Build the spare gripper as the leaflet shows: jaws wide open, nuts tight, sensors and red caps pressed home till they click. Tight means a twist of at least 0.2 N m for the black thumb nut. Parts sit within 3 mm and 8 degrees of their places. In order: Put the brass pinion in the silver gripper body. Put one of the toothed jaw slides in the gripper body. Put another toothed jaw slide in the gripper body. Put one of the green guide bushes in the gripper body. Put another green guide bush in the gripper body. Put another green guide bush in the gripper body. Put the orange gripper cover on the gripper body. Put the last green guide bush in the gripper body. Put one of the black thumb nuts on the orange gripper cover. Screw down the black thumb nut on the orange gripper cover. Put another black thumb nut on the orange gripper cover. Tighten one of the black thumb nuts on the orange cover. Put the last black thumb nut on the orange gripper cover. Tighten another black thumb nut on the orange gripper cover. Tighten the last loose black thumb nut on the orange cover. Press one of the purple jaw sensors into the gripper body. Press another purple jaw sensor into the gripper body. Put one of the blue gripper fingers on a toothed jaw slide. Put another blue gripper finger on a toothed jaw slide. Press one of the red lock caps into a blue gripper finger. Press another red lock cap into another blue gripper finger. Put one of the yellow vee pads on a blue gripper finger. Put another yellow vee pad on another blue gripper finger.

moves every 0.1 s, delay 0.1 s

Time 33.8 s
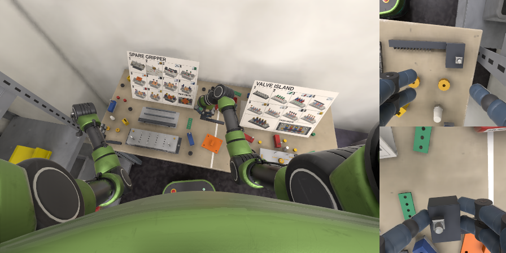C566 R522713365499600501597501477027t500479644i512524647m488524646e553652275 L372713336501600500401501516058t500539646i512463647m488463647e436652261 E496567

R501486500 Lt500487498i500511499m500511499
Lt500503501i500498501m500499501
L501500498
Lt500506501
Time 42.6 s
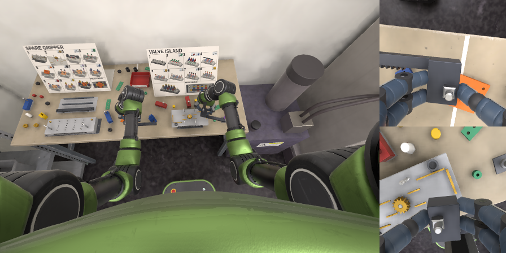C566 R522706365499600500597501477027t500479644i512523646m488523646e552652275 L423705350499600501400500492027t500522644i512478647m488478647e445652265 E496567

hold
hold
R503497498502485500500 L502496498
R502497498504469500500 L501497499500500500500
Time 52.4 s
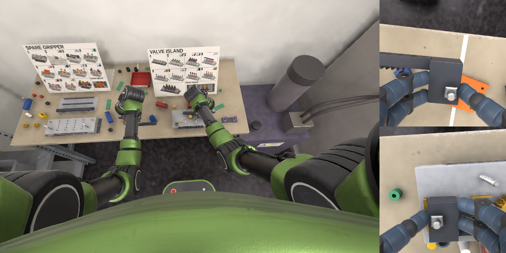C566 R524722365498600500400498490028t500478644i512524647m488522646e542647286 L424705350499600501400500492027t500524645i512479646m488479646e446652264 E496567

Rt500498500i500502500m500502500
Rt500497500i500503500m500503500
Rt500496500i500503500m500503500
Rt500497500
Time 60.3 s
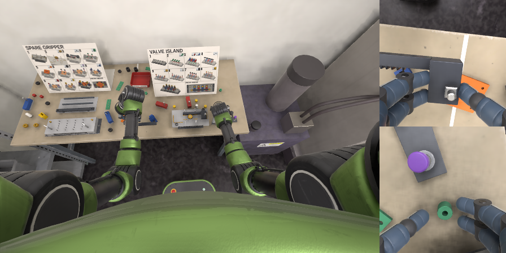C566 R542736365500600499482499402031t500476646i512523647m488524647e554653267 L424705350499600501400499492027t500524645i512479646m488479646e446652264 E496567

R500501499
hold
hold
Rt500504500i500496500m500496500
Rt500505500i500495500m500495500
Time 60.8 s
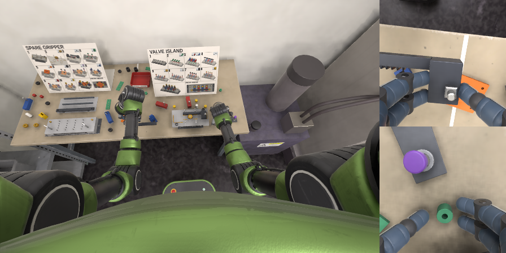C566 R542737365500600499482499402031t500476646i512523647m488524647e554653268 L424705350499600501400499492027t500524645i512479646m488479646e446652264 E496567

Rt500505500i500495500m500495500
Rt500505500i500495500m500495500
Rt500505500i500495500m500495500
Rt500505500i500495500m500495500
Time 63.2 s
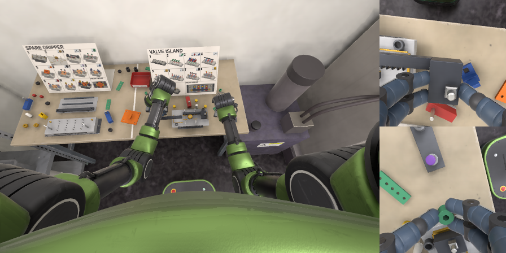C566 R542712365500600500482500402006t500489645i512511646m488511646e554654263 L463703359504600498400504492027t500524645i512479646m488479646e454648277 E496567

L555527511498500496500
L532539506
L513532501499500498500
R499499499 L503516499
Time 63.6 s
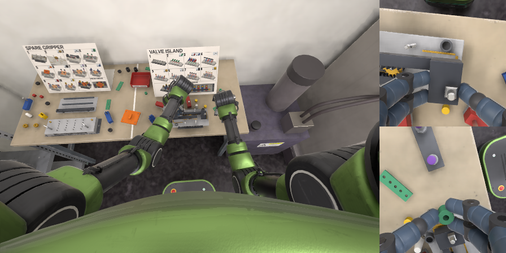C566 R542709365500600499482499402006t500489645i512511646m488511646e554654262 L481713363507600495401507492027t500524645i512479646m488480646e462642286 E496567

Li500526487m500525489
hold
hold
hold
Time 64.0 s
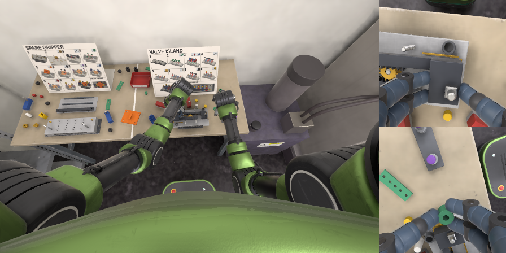C566 R542709365500600499482499402006t500489645i512511646m488511646e554654263 L481715363508600495401508493027t500524645i512479646m488479646e464642288 E496567

hold
hold
R499499500
L499498499
R499499499
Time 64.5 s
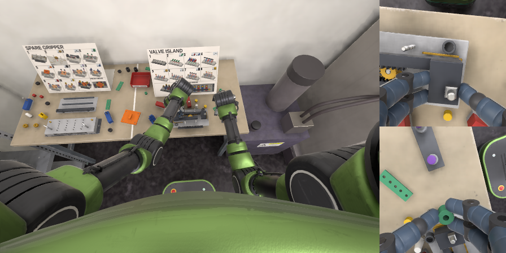C566 R542709365500600499482499402006t500489645i512511646m488511646e554654263 L481715363508600495401508493027t500524645i512479646m488479646e463642288 E496567

hold
L500498499
hold
L501501500499501500500
L503507502498503501500
L504512502498503502500
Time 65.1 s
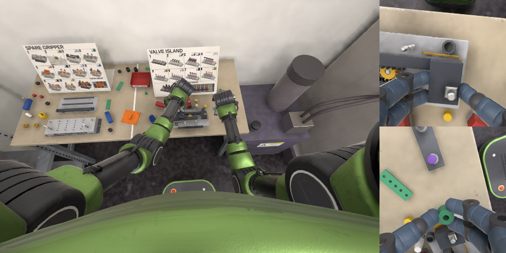C566 R542709365500600499482499402006t500489645i512511646m488511646e554654263 L481716363508600495401507493027t500524645i512479646m488479646e464641288 E496567

L503513501498502502500
L501511500
L500508499
L499505499
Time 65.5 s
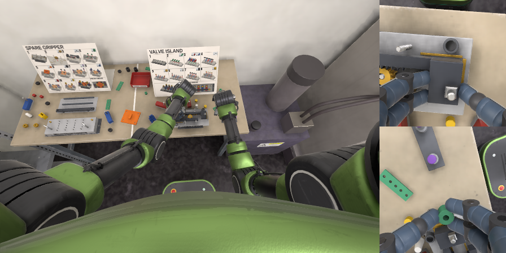C566 R542709365500600499482499402006t500489645i512511646m488511646e554654263 L482721364505600492400505495027t500524645i512479646m488479646e466638292 E496567

L500503499
L500501500
L499500501
L499499502
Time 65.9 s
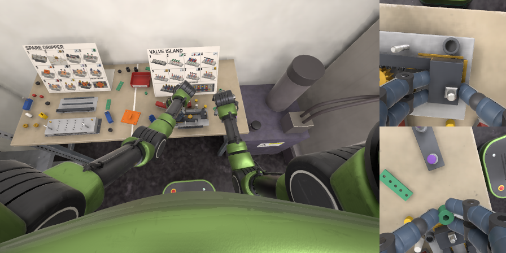C566 R542709365500600499482499402006t500489645i512511646m488511646e554654263 L482723364505600492400505496027t500524645i512480646m488480646e466637294 E496567

L498499503
L498499503500499499500
L498499503
L497499502
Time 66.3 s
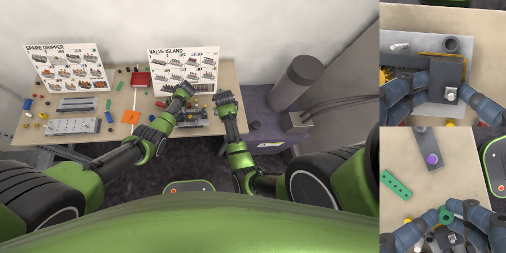C566 R542709365500600499482499402006t500489645i512511646m488511646e554654263 L482723365505600492400505496027t500524645i512479646m488479646e466637295 E496567

L497499500501499499500
L497501499t500485496i500514495m500514496
Lt500501500i500501500m500501500
L497501499500499500500t500502500i500499500m500499500
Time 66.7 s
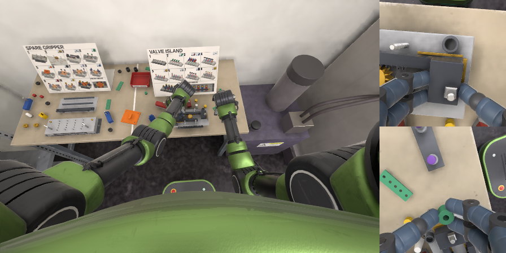C566 R542709366500600499482499402006t500489645i512511646m488511646e554654264 L482723365506600492400505495028t500524645i512479646m488479646e466637295 E496567

Lt500503500i500498500m500498500
L498500499500499500500t500503500i500497500m500497500
Lt500504500i500495500m500495499
Lt500503500i500495500m500495499
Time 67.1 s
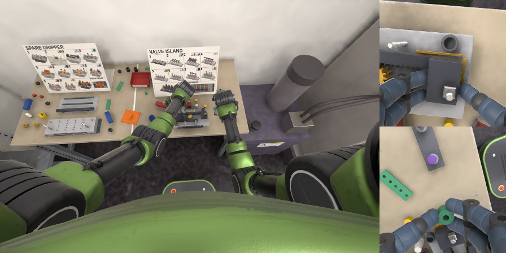C566 R542709365500600499482499402006t500489645i512511646m488511646e554654263 L482723365506600492400505494034t500527645i512476646m488475647e466637294 E496567

hold
Lm500498500
hold
hold
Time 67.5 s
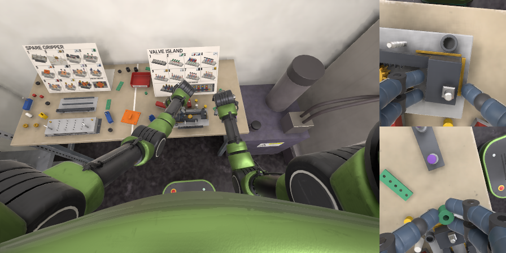C566 R542709365500600499482499402006t500489645i512511646m488511646e554654263 L481723365506600492400505494042t500530645i512471646m488471646e466637294 E496567

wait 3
L498500499
hold
hold
L499500499
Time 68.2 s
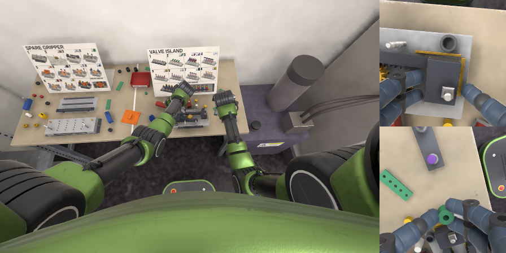C566 R542709365500600499482499402006t500489645i512511646m488511646e554654263 L481723365506600492400505494042t500530645i512471646m488471646e466637294 E496567

hold
hold
L499480498500501500500
L498462496500503500500
L490455484502512500500
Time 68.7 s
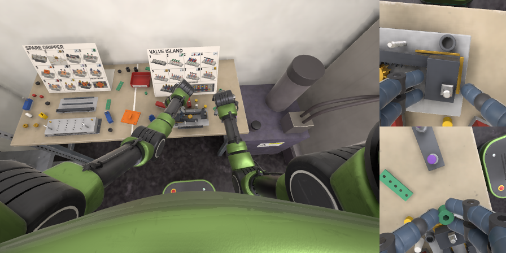C566 R542709365500600499482499402006t500489645i512511646m488511646e554654263 L481718365506600492400505495042t500530645i512471646m488471646e465639291 E496567

R497499498500502500500 L480461469503522500500
R485499494500512501500 L470475453503530500500
R470498489500525501500 L464487445504533500500
R458498486500535501500 L460497441504534501500
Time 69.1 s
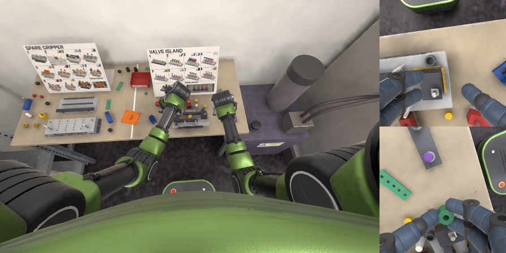C566 R539709364499600499474499403006t500489645i512511646m488511646e554654263 L474708354504600495402505521042t500530645i512471646m488471646e459647276 E496567

R454499486499539500500 L459502440503534501500
R453500486499541500500 L460504440503534501500
R454501486498540500500 L461505441503534501500
R458505486499536501500 L465504447503531502500
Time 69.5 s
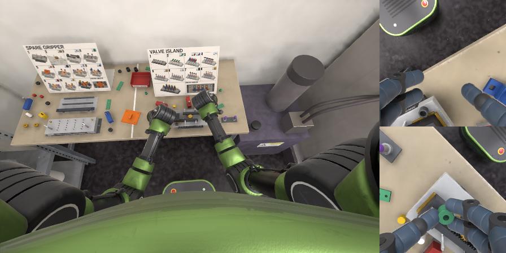C566 R524709360498600499433498426006t500489645i512511646m488511646e550653268 L461709334502600497419503558042t500530645i512471646m488471646e448654248 E496567

R463508487499531501500 L471503454503526502500
R476507491499520500500 L481501470502517501500
R488504496499510500500 L491500484
hold
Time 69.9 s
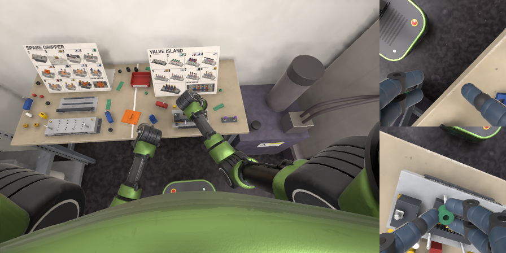C566 R512712356498600499412497452006t500489645i512511646m488511646e544651275 L451710321500600500439500579042t500530645i512471646m488471646e441652224 E496567

hold
hold
L501500499
hold
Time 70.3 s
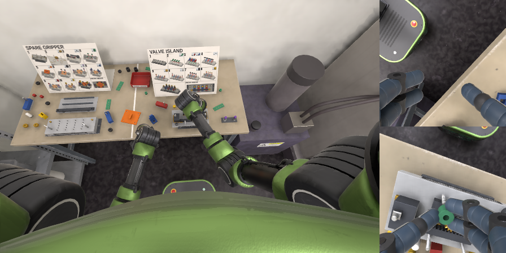C566 R512712356497600498412497453006t500489645i512511646m488511646e542650275 L451710320500600500439500580042t500530645i512471646m488471646e441651222 E496567

hold
R500499498
R501499498
hold
hold
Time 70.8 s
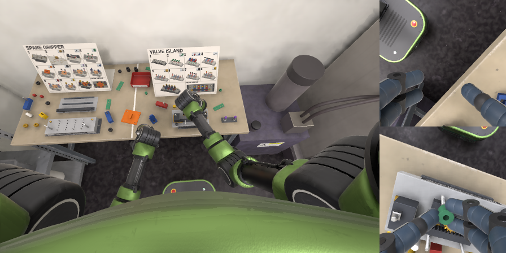C566 R512712356497600498412497453006t500489645i512511646m488511646e543651275 L451710320500600500439500580042t500530645i512471646m488471646e441651222 E496567

hold
R500505499
R499511500500499500500
R499511500
R500508500
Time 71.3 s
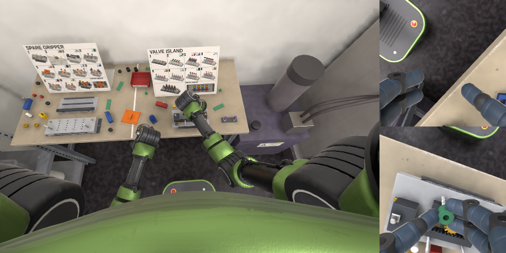C566 R512714356497600498412497453006t500489645i512511646m488511646e543651275 L451710320500600500439500580042t500530645i512471646m488471646e441651222 E496567

R501506499
R501506499
R501505499
hold
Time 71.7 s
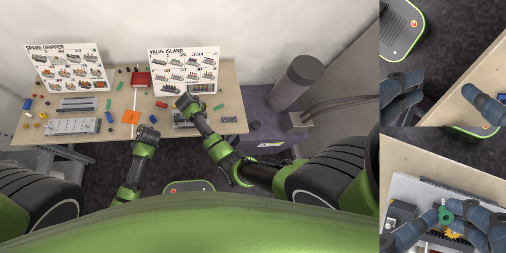C566 R512717356497600498412497452006t500489645i512511646m488511646e543650275 L451710320500600500439500580042t500530645i512471646m488471646e441651222 E496567

hold
hold
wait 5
R500507499
R500514499
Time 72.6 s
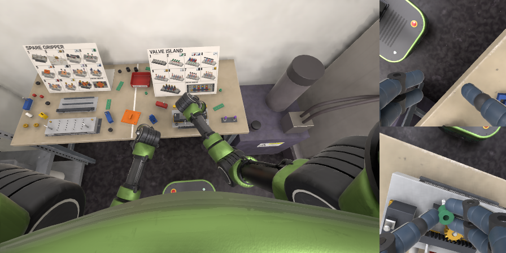C566 R512717356497600498412497452006t500489645i512511646m488511646e542650276 L451710320500600500439500580042t500530645i512471646m488471646e441651222 E496567

R500514498
R500509499t500508497i500493497m500492497
Rt500503499i500498499m500497499
Rt500499500i500501500m500501500
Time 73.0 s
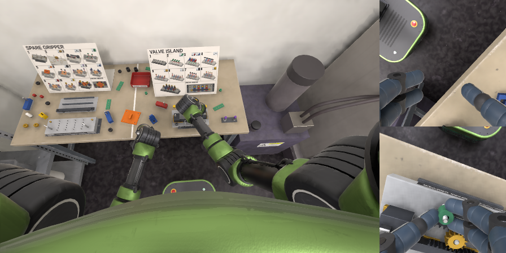C566 R512722356497600498412497452006t500489645i512511646m488511646e542650276 L451710320500600500439500580042t500530645i512471646m488471646e441651222 E496567

Rt500498500i500502500m500502500
Rt500497500i500503500m500503500
Rt500495500i500504500m500504500
Rt500490501i500509500m500508500
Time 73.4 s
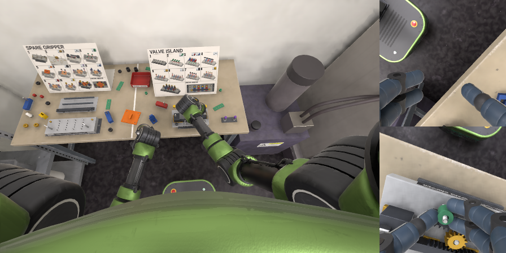C566 R512722356497600498412497452009t500487644i512513646m488513646e542650276 L451710320500600500439500580042t500530645i512471646m488471646e441651222 E496567

Rt500489501i500507500
hold
Rt500498500m500504501
Rt500501500
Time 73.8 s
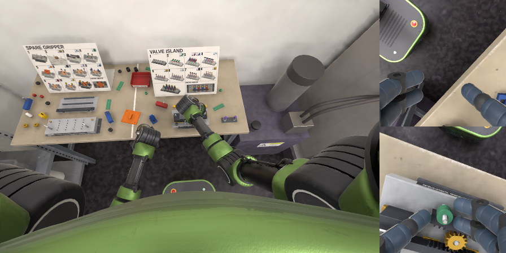C566 R512722356497600498412497452026t500477645i512521646m488520646e542650276 L451710320500600500439500580042t500530645i512471646m488471646e441651222 E496567

hold
hold
Rm500499500
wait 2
R501499499
R501498499t500503500i500497500m500496500
Rt500504500i500496500m500495500
Rt500504500m500495500
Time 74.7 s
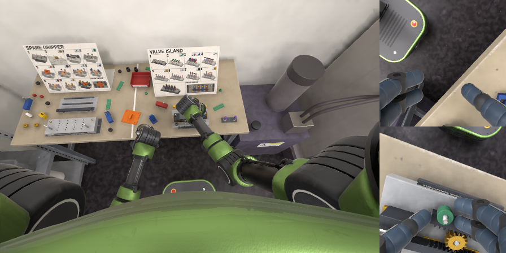C566 R512722356497600498412497452023t500479645i512520646m488519647e542650276 L451710320500600500439500580042t500530645i512471646m488471646e441651222 E496567

Rt500504500i500496500m500495500
Rt500504501i500496501m500495500
Rt500504500m500494499
Rt500505500i500496500m500493499
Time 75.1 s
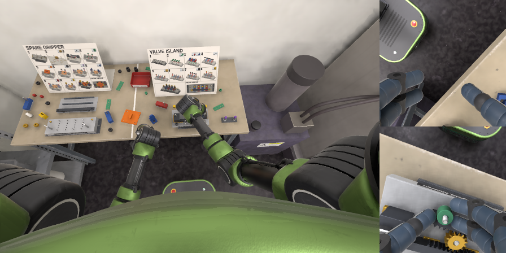C566 R512722356497600498412497452015t500484646i512516647m488516647e542650276 L451710320500600500439500580042t500530645i512471646m488471646e441651222 E496567

Rt500506500i500494500
Rt500503500i500494500m500494500
Rt500500499i500495500m500498499
Rt500504498i500498499m500495498
